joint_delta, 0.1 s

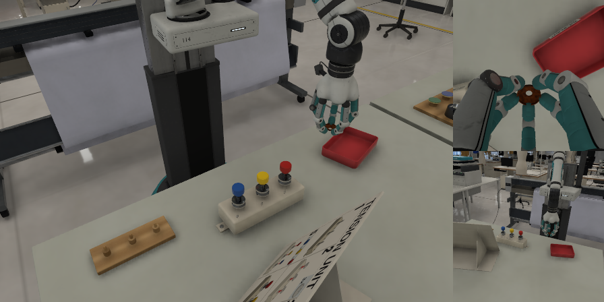R joints -18 43 93 -1 44 -7, 613 178 127, 0 -1 -100, 90 43 0, 28, tips 0 -22 147, 21 -7 146, 13 19 146, -13 18 146, -20 -7 147. Torso joints 785. Camera 1174 -367 628, -73 31 -61, 43 90 -5

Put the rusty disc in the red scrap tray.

R452532463502505562485t500503499i495502498m497496498r504496498l506502497
